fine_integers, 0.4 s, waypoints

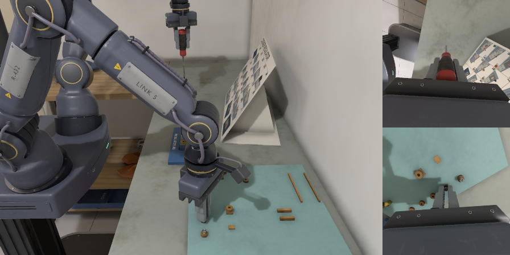R 496 -289 883, 0 0 -100, -50 -87 0, 8. L 429 385 1102, 1 0 -100, 96 28 1, 29. Base. Camera 498 -761 1350, -4 88 -47, 100 2 -4
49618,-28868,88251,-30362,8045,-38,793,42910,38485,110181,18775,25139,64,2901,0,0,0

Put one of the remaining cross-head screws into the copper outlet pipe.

49566,-28205,92228,-30536,7380,18,0,42909,38487,110208,18775,25138,60,140,-6,4,0
